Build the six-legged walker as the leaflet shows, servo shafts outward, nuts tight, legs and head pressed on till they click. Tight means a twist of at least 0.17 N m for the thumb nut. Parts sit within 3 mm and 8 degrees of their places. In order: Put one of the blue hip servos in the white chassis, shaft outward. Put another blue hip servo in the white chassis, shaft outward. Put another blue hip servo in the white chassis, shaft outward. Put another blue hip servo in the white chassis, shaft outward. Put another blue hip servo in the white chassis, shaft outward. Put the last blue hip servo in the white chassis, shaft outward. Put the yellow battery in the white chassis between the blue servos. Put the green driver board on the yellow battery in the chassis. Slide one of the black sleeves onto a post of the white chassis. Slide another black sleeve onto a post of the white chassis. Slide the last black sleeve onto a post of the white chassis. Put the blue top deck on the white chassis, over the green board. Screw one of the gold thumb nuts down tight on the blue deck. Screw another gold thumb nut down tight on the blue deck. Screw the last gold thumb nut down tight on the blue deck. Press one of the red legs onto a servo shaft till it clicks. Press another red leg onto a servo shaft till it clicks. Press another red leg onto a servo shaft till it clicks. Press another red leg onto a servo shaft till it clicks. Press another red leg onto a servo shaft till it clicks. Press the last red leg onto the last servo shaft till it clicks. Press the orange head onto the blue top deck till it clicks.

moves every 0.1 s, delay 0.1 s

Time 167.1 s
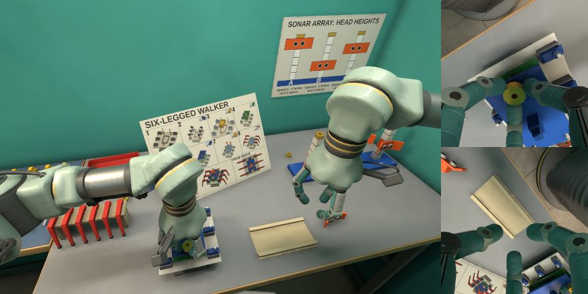C539 R550593318500600500416500446030t500477646i520512647m480511647e617541300 L479619310499600500402499479022t500519647i516491647m484491647e411571300 E487538

Lt500496498i495503497m505503497
Lt500492496i490506494m510505495
Lt500490496i489506494m511506494
Lt500493497i492505496m508504496
L499498498500508500500
L499498498500522500500
L499498498500540500500
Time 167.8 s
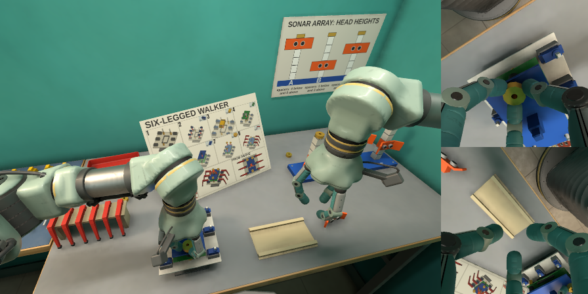C539 R550593318500600500416500446030t500477646i520512647m480511647e617541300 L479619310499600500402499483020t500518646i515491646m484491646e411570300 E487538

L499498499500555500500
L499498499500565500500
L499498499500570500500
L499498498500571500500t500492497i491507495m511505495
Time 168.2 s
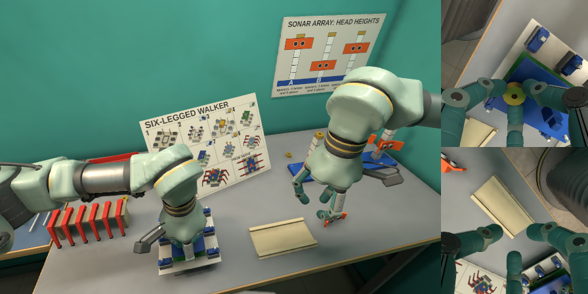C539 R550593318500600500416500446030t500477646i520512647m480511647e617541300 L479619310499600500409499542020t500518646i515491646m484492646e410563300 E487538

L499498498500572500500t500491496i489508494m512505494
L499498498500572500500m513506494e499479501
L499498498500572500500
L499498498500572500500i489508494
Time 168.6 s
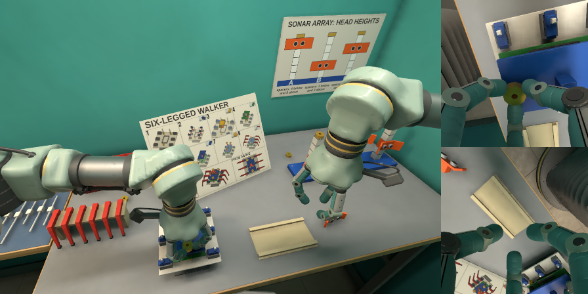C539 R550593318500600500416500446030t500477646i520512647m480511647e617541300 L479619310500600501468499595019t500518646i515491646m484492646e410555301 E487538

L499498498500572500500m513505494
L499498499500572500500
L499498499500572500500
L499498499500572500500
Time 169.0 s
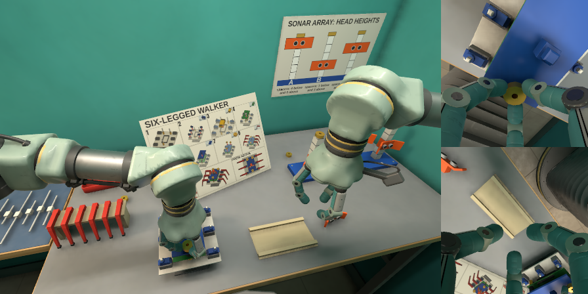C539 R550592318500600500416500446030t500477646i520512647m480511647e617540300 L479619310500600501547500588019t500518646i515491646m485492646e410548301 E487538

L499498499500572500500
L499498499500572500500
L499498499500572500500
L499498499500572500500
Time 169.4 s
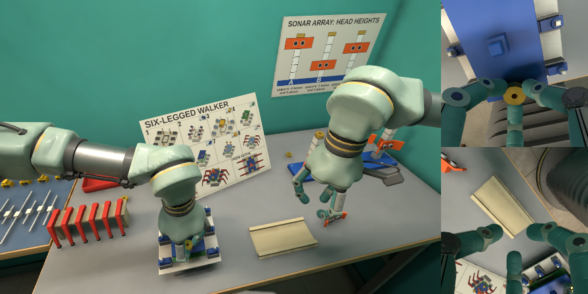C539 R550592318500600500416500446030t500477646i520512647m480511647e617540300 L479619310500600500597500526019t500518646i515491646m485492646e412541301 E487538

L499498499500572500500
L499498498500572500500
L499498499500572500500
L499498499500572500500
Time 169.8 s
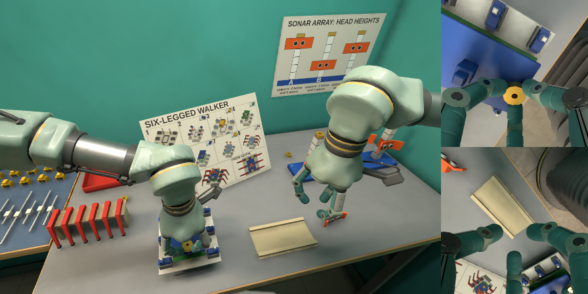C539 R550592318500600500416500446030t500477646i520512647m480511647e617540300 L479619310500600500585500448019t500518646i515491646m485492646e414536300 E487538

L499498499499572500500
L499498499500572500500i489509493m512504494
L499498498500572500500
L500498498500573500500
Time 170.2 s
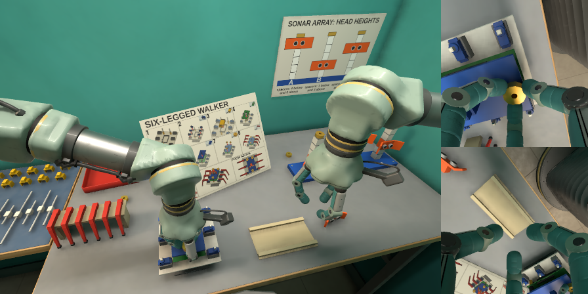C539 R550592318500600500416500446030t500477646i520512647m480511647e617540300 L479619310500600500520500402019t500518646i515492646m485492646e416531300 E487538

L500498498500572500500
L500498498500558500500
L500498498500536500500
L499498498500516500500
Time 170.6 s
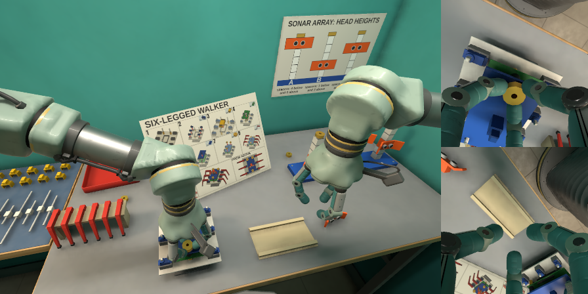C539 R550592318500600500416500446030t500477646i520512647m480511647e617540300 L479619310500600500448500414019t500517646i516492646m485491646e418528300 E487538

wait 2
Lt500491496m511506495
Lt500494498i493505497m507503497
Lt500498499i498501499m502501499
Lt500501500i501500500m499500500
Lt500503500i502499500m498499500
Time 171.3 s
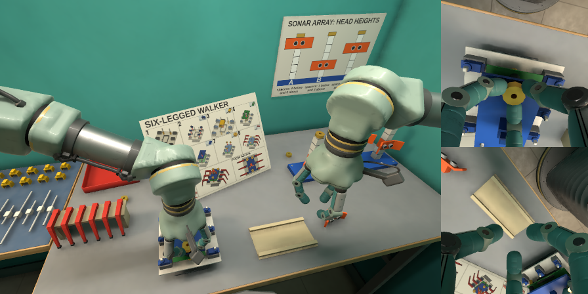C539 R550592318500600500416500446030t500477646i520512647m480511647e617540300 L479619310500600500442500419022t500518646i517491647m484490647e418527300 E487538

Lt500503500i502499500m498499500
L500499499
hold
Lt500501500i501500500
L499499499500497500500i501499500m499500500
L499498499500485500500t500501500
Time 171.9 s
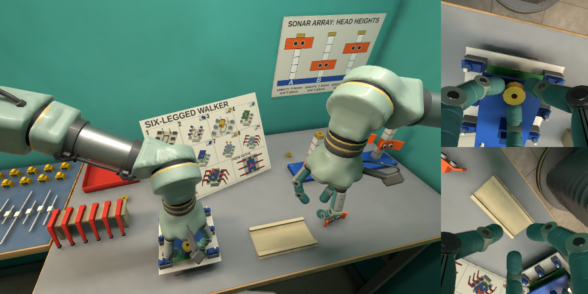C539 R550592318500600500416500446030t500477646i520512647m480511647e617540300 L479619310500600500442500419027t500521646i519490647m482489647e418527300 E487538

L499497498500470500500
L499497498500452500500
L499497498500440500500
L499498499500432500500e491514501
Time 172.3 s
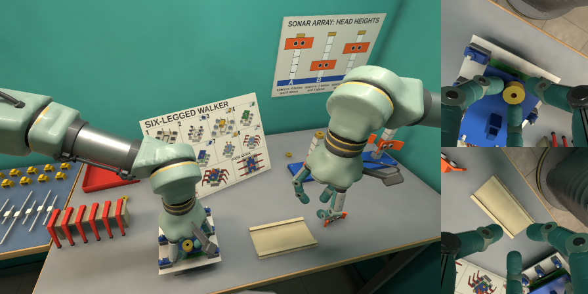C539 R550592318500600500416500446030t500477646i520512647m480511647e617540300 L479618310500600499483499402028t500522647i519489647m481489647e417529300 E487538

L500498499501429500500
L499499499501428500500
L500498499501428500500
L499499499500428500500
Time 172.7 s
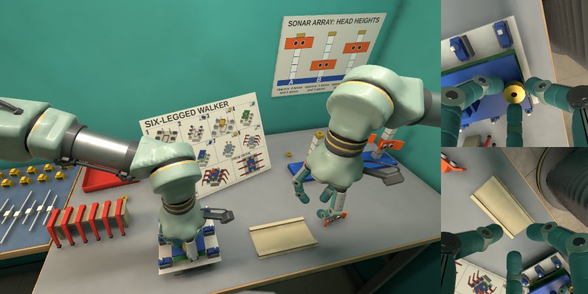C539 R550592318500600500416500446030t500477646i520512647m480511647e617540300 L479618310500600500559500419028t500522647i519489647m481489647e414533300 E487538

L500499498500428500500
L499499499500428500500
L499499498500428500500
L499499499500428500500
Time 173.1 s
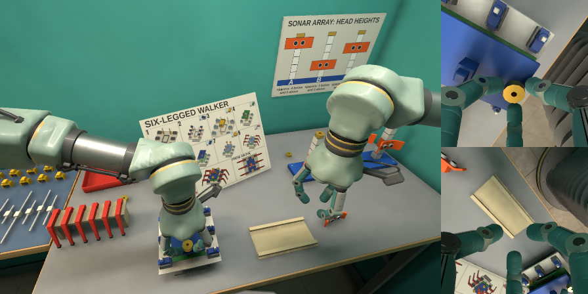C539 R550592318500600500416500446030t500477646i520512647m480511647e617540300 L479618310500600500599500488028t500522647i519489647m481489647e413538301 E487538

L499499498500428500500
L500498499501428500500
L499499499500427500500e497523501
L500499499500427500500
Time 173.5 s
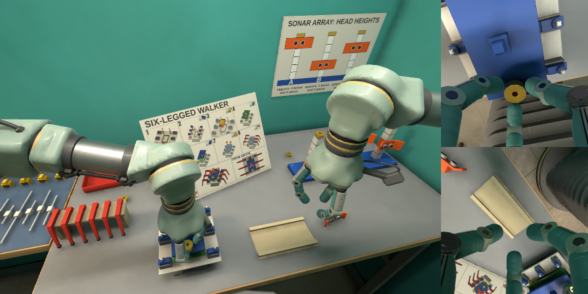C539 R550592318500600500416500446030t500477646i520512647m480511647e617540300 L479618310500600500577500564028t500522647i519489647m481489647e411544301 E487538

L499499499500428500500
L499499499500428501500
L499499499500428501500
L500499499500428500500
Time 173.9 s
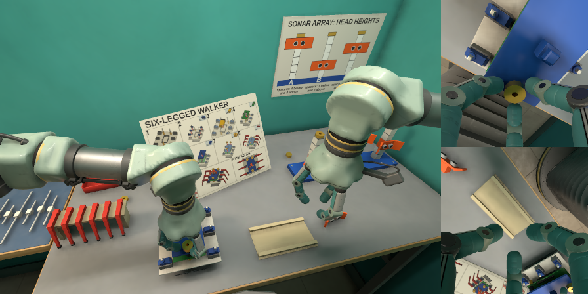C539 R550592318500600500416500446030t500477646i520512647m480511647e617540300 L479618310500600500506500600028t500522647i519489647m481489647e410551301 E487538

L500499498500428500500
L499499498500428500500
L499499498500428500500
L499500499500428500500
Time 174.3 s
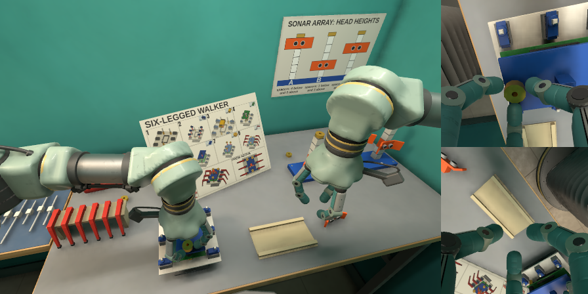C539 R550592318500600500416500446030t500477646i520512647m480511647e617540300 L479618310500600500431500573028t500522647i519489647m481489647e409559301 E487538

L500500499500428500500
L500501499500428500500
L500501499500433500500
L499501498500453500500
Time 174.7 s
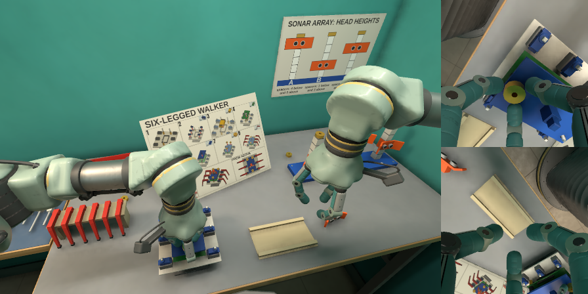C539 R550592318500600500416500446030t500477646i520512647m480511647e617540300 L479619310500600500400500500028t500522647i519489647m481489647e410567300 E487538

L499500498500474500500
hold
L499499499
hold
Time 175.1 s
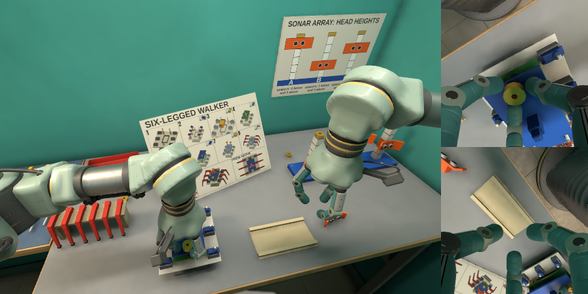C539 R550592318500600500416500446030t500477646i520512647m480511647e617540300 L479619310500600500403500478028t500522647i519489647m481489647e410569299 E487538

Lt500499500i499501500m501500500
Lt500495500i495503500m504502500
hold
Lt500495500i495503500m504503500
Lt500499499i498501499m501501499
Lt500496498i493504497m506504497
Lt500492496i489506494m511506494
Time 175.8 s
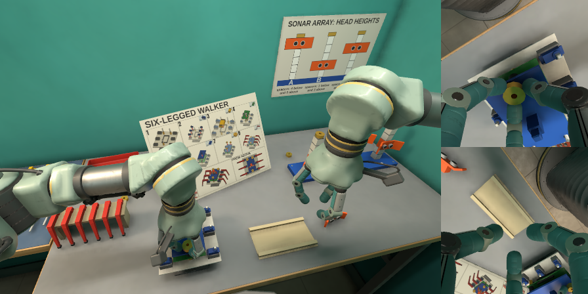C539 R550592318500600500416500446030t500477646i520512647m480511647e617540300 L479619310500600500402500478021t500518646i515491647m484491647e410569299 E487538

Lt500490495i487508492m513507493
hold
L499498499500509500500t500491496
L500498499500522500500e500495501
L500498499500540500500
L500498498500555500500
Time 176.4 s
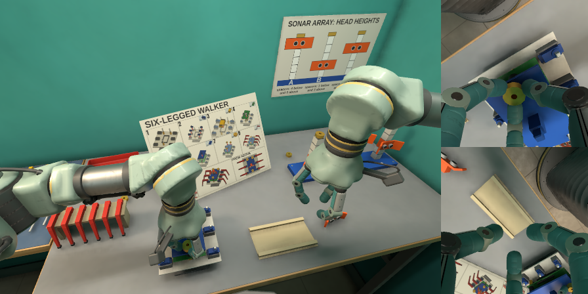C539 R550592318500600500416500446030t500477646i520512647m480511647e617540300 L479619310500600500400500491019t500517646i515491646m484492646e410568300 E487538

L499498498501566500500
L499498499501570500500t500492497i490507495m511504495
L499498499500572500500
L499498499500572500500t500491496i488508494m513504494
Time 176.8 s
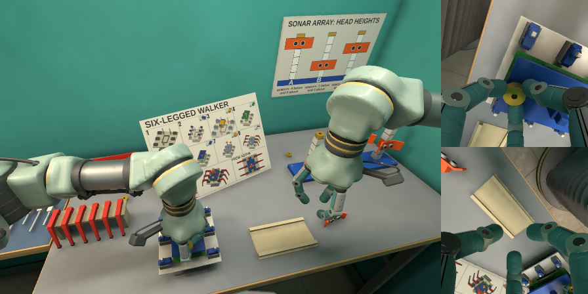C539 R550592318500600500416500446030t500477646i520512647m480511647e617540300 L479619310500600500419500559019t500518646i515491646m484492646e410560300 E487538

L499498499500573500500
L499498498500573500500
L499498498500573500500i488509493
L499498498500572500500
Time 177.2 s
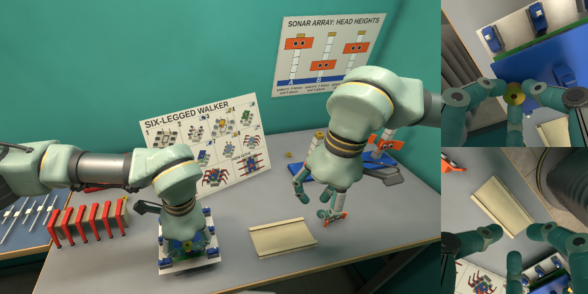C539 R550592318500600500416500446030t500477646i520512647m480511647e617540300 L479619310500600500489500599019t500517646i515491647m485492646e410552301 E487538

L499498498500572499500
L499498499500572499500
L499498499500573500500
L499498499500573500500
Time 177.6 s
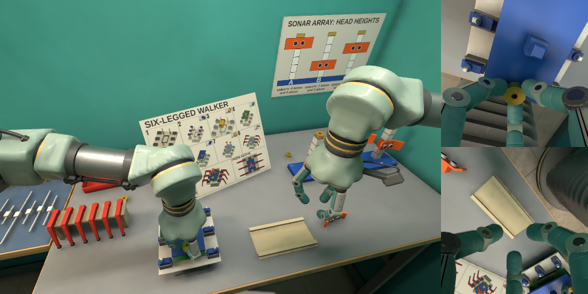C539 R550592318500600500416500446030t500477646i520512647m480511647e617540300 L479619310500600500565500576019t500518646i515491647m485492646e411545301 E487538

L499498499500573500500
L499498499500572500500
L499498499500572500500
L499498499500572500500
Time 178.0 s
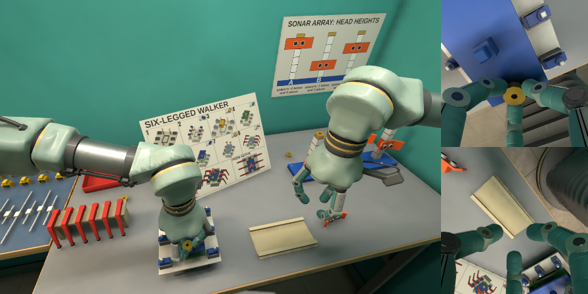C539 R550592318500600500416500446030t500477646i520512647m480511647e617540300 L479619310500600500600500505019t500517646i515492647m485492646e413539301 E487538

L499498499500573499500
L499498499500573499500
L499498499500573499500
L499498499500573500500
